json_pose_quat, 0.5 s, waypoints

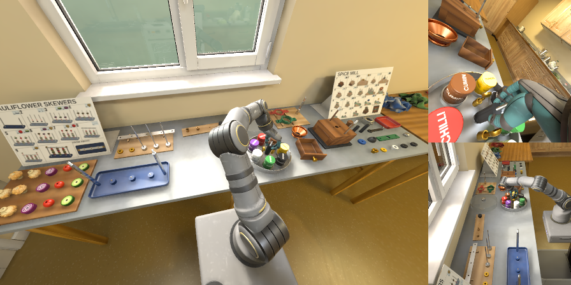R 410 -230 82, 0 -2 -100, -75 -66 1, 18, tips 11 22 104, 17 53 105, 3 53 105. Base. Camera 16 143 634, 64 -13 -75, -20 -98 0
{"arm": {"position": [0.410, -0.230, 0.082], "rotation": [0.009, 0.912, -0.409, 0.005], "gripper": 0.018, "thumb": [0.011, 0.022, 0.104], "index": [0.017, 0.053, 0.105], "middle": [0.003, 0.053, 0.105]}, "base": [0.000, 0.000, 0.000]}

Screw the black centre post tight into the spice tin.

{"arm": {"position": [0.411, -0.230, 0.081], "rotation": [0.009, 0.808, -0.589, -0.004], "gripper": 0.003, "thumb": [0.014, 0.037, 0.100], "index": [0.017, 0.043, 0.102], "middle": [0.003, 0.049, 0.104]}}
